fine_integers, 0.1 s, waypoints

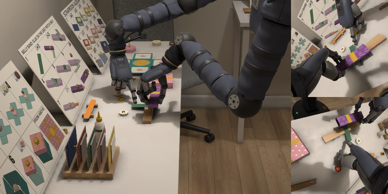R 564 -180 32, 18 -38 -91, -38 83 -42, 0, tips 33 78 95, 27 144 97, 5 40 64, -10 37 59, -22 38 54. L 442 -4 63, 1 15 -99, -100 3 0, 27, tips 15 -24 124, 24 -66 125, 6 -66 125, -10 -43 56, -22 -42 51. Camera 341 1471 740, 8 -91 -41, -100 -7 -3
56367,-18000,3248,-6345,29121,-6419,0,3281,7802,9488,2730,14376,9656,538,4008,6367,-1006,3726,5859,-2217,3778,5440,44186,-445,6280,-21100,21681,1581,2723,1535,-2398,12443,2412,-6614,12540,590,-6629,12526,-985,-4309,5609,-2194,-4218,5088

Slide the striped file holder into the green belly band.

56364,-17296,3244,-6364,29113,-6428,40,3280,7796,9485,2728,14201,9798,541,4067,6354,-1011,3729,5852,-2195,3788,5441,44180,-402,6273,-21123,21711,1676,1258,1575,-3900,12113,2324,-6060,12403,617,-5884,12231,-996,-4332,5605,-2161,-4219,5078
